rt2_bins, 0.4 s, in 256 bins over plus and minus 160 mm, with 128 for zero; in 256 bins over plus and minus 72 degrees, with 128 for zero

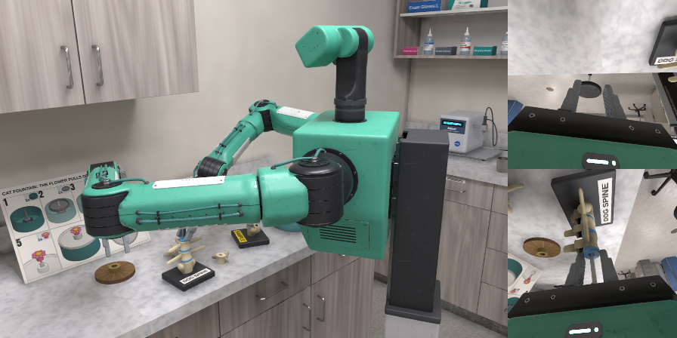R 518 36 141, 22 53 -82, -92 38 0, 26. L 623 205 155, -34 31 -89, -67 -74 0, 38. Base. Camera -117 1036 679, 36 -89 -28, -93 -37 -3

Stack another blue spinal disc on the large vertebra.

0 128 128 128 128 128 128 161 128 128 128 128 128 128 168 128 128 128
